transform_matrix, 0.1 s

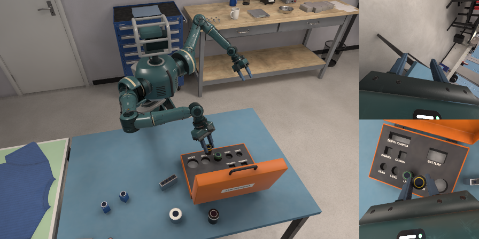R 579 -163 947, 46 -3 -89, -5 -100 0, 33. L 357 523 918, 70 0 -71, 71 -1 70, 60. Base. Camera 1025 -789 1857, -52 51 -69, 71 70 -3
right matrix: 0.885 -0.051 0.462 0.579 -0.043 -0.999 -0.028 -0.163 0.463 0.005 -0.886 0.947; gripper: 0.033
left matrix: 0.006 0.710 0.704 0.357 1.000 -0.005 -0.003 0.523 0.002 0.704 -0.710 0.918; gripper: 0.060
base: 0.000 0.000 0.000

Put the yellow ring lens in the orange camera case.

right matrix: 0.881 0.046 0.471 0.605 0.041 -0.999 0.020 -0.126 0.471 0.001 -0.882 0.947; gripper: 0.027
left matrix: 0.006 0.708 0.706 0.357 1.000 -0.006 -0.003 0.523 0.001 0.706 -0.708 0.918
